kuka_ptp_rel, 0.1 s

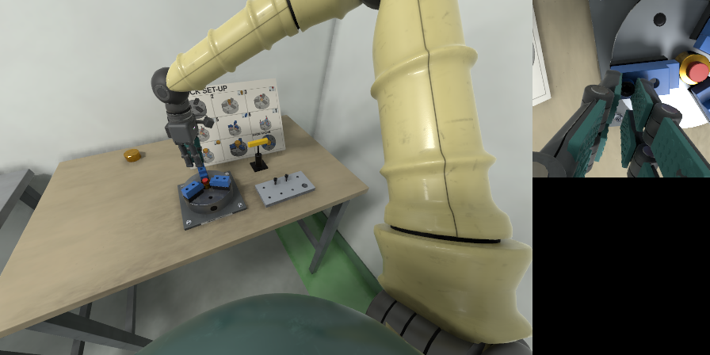R joints 135 17 48 105 -48 -62 -10, 681 14 122, -1 0 -100, -94 34 1, 12. Torso joints 530. Base. Head -21 44. Camera 126 -30 523, 67 -26 -69, -36 -93 0

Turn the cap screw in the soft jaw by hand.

PTP_REL {A1 1.46, A2 -1.63, A3 -2.41, A4 -0.34, A5 2.89, A6 1.14, A7 10.15}
GRIP(0.2)
